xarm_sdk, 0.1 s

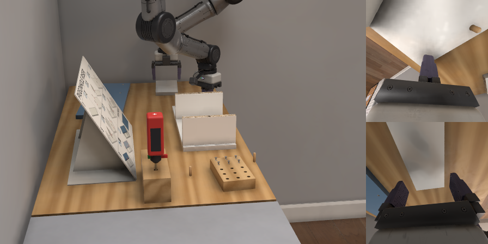R 345 -178 848, 0 0 -100, -74 -67 0, 94. L 64 -96 827, 0 0 -100, 100 -6 0, 0. Base. Camera -1131 1452 1477, 61 -71 -36, -76 -65 -1
right.set_servo_cartesian([345.0, -178.0, 848.3, -179.9, -0.1, -47.6])
right.set_gripper_position(846)
left.set_servo_cartesian([64.3, -96.5, 826.9, -179.9, 0.3, 86.4])
left.set_gripper_position(0)
base.move(0.0, 0.0, 0.0)

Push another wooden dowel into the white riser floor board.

right.set_servo_cartesian([354.7, -183.1, 839.3, -183.8, -0.3, -47.6])
left.set_servo_cartesian([64.2, -96.8, 835.5, -179.9, 0.2, 86.4])
left.set_gripper_position(2)
